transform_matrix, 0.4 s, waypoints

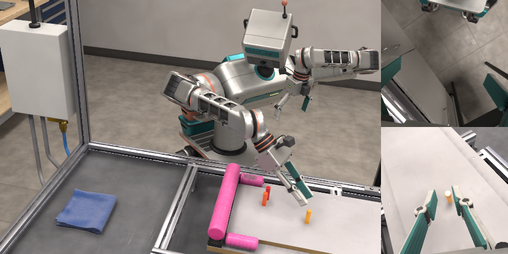R 901 -395 1002, 67 32 -67, 43 -90 0, 30. L 437 -16 947, -12 0 -99, 0 100 0, 144. Camera 1588 -1242 1831, -72 47 -51, 52 85 4
right matrix: 0.605 0.426 0.673 0.901 0.285 -0.905 0.316 -0.395 0.743 0.001 -0.669 1.002; gripper: 0.030
left matrix: -0.993 -0.002 -0.121 0.437 -0.002 1.000 -0.002 -0.016 0.121 -0.001 -0.993 0.947; gripper: 0.144

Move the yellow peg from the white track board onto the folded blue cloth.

right matrix: 0.605 0.425 0.673 0.919 0.285 -0.905 0.315 -0.391 0.743 0.001 -0.669 0.950
left matrix: -0.993 -0.002 -0.121 0.437 -0.002 1.000 -0.001 -0.016 0.121 -0.001 -0.993 0.947
